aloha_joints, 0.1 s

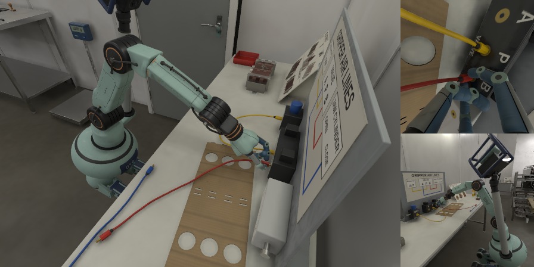R joints 7 14 87 34 24 -28, 697 -25 66, 71 13 -69, 70 -12 70, 24, tips 0 28 101, 15 1 144, -17 2 144. Torso joints 36. Base. Camera 678 -542 618, -29 68 -67, 92 39 1
[0.119, 0.245, 1.511, 0.588, 0.420, -0.485, 0.17, 0.000, 0.028, 0.101, 0.015, 0.001, 0.144, -0.017, 0.002, 0.144, 0.036, 0.000, 0.000, 0.000]

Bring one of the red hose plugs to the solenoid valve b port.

[0.119, 0.246, 1.510, 0.587, 0.421, -0.484, 0.24, 0.000, 0.028, 0.103, 0.024, 0.007, 0.144, -0.026, 0.008, 0.145, 0.036, 0.000, 0.000, 0.000]
